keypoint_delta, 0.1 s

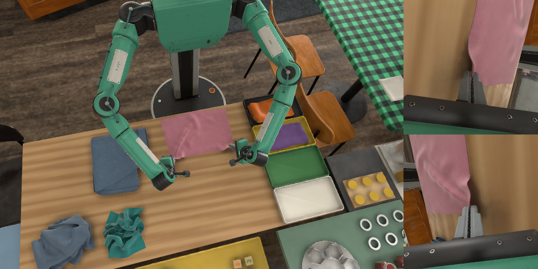R -99 1268 431, 12 74 67, 19 64 -74, 2. L 193 1272 507, -41 74 53, -19 -64 74, 2. Base. Camera 1293, 3 91 41, 100 -3 0

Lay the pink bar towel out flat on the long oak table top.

R501500491498497504500503497 L504501495497496502499502495 B500500500
